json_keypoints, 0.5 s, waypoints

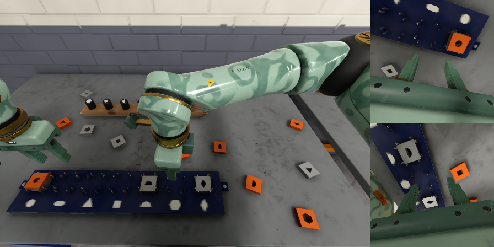R 351 29 84, 1 1 -100, 100 -8 1, 60. L 365 345 85, 0 0 -100, -3 100 0, 53. Base. Head 0 49. Camera 174 0 441, 66 0 -75, 0 -100 0
{"right": {"points": [350.0, 28.0, 203.5, 311.5, 32.6, 83.2, 390.9, 26.2, 83.9]}, "left": {"points": [364.6, 345.4, 205.2, 363.8, 381.6, 85.2, 366.0, 309.0, 85.3]}, "base": [0.0, 0.0, 0.000], "head": [0.001, 0.851]}

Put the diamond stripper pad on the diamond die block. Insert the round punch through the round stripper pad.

{"right": {"points": [426.0, -146.1, 209.3, 389.0, -135.2, 88.9, 465.4, -157.5, 89.7]}, "left": {"points": [463.4, 225.8, 221.5, 458.9, 261.6, 101.4, 467.3, 189.5, 101.6]}, "base": [0.2, 0.2, 0.000], "head": [0.004, 0.851]}
